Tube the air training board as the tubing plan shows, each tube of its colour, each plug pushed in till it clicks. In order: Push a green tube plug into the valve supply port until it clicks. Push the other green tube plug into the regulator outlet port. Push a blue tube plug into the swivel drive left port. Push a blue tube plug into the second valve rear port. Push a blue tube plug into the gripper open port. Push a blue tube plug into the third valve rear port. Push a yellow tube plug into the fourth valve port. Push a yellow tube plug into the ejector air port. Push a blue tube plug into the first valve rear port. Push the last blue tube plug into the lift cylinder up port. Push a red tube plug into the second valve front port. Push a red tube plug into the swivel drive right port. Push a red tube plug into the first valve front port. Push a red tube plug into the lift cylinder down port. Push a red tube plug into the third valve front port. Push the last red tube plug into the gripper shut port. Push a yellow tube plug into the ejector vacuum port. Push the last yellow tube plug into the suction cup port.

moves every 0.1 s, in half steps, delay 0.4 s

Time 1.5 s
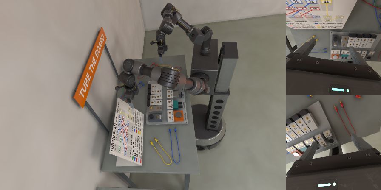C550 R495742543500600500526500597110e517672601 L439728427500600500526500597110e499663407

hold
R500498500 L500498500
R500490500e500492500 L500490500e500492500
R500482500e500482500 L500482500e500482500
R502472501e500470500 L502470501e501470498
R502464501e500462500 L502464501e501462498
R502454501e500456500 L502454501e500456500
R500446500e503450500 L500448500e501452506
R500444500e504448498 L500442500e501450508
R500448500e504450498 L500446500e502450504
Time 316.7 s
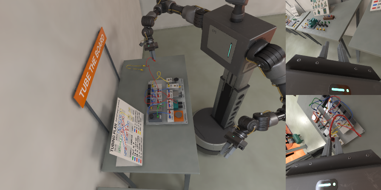C550 R478726518511584447422540548012e502659606 L559750331433545441472558576028e671737384

R529554382501512516500
R533568390501518516500
R533586407500522517500
R530604420501526518500
R528616436502530521500e481590378
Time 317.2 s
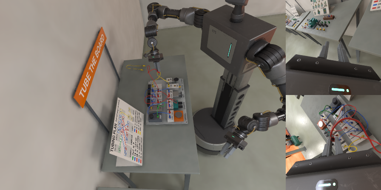C550 R483732490506585448420535549012e487660586 L559750331433545441472558576028e671737383

R527624448502532527500e495604376
R523622462504532531500e511608378
R518614476508530533500e525608384
R511600488509526532500e530596400
R505584496506520525500e537588440
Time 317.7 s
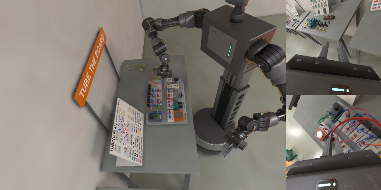C550 R491756466481585451428521566012e476681550 L559750331433545441472559576028e671737384

R503566502505512516500e528568479
R502550507503506510500e518538496
R501528506
hold
hold
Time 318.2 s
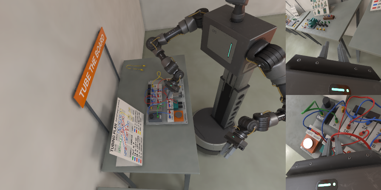C550 R495781461452580463441502580012e483703531 L559750331433545441472558576028e671737384

hold
hold
hold
hold
hold
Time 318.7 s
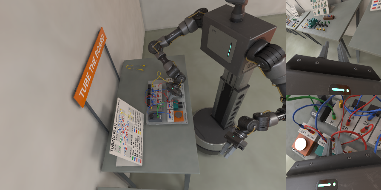C550 R495786461449578464442500581012e483704531 L559750331433545441472558576028e671737384

R505504504
R510506507
R518504513
R522502517
R522500517
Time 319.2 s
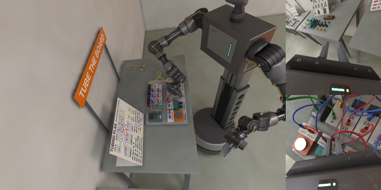C550 R495786461450578464442500581012e483704531 L559750331433545441472558576028e671737384

R518500513
R506498505e507516518
R498498499
R491496496
R490496493
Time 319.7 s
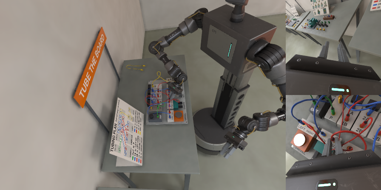C550 R499787465450578464442500581012e484707533 L559750331433545441472558576028e671737384

hold
hold
hold
R500500500501500498500
R498502499502500497500
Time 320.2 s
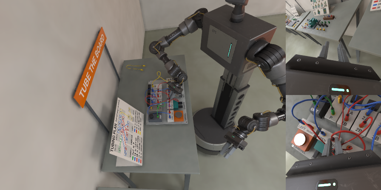C550 R498786464449578464442500581012e485708535 L559750331433545441472558576028e671737384

R496504499504500495500
R496506499
R498510499
R500512500501500498500
R500512500
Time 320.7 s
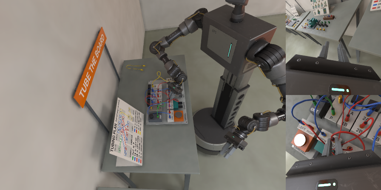C550 R498786464451580465441500581012e486710536 L559750331433545441472558576028e671737384

R502512501
R500514500
R501514498
R501514498
R501516498
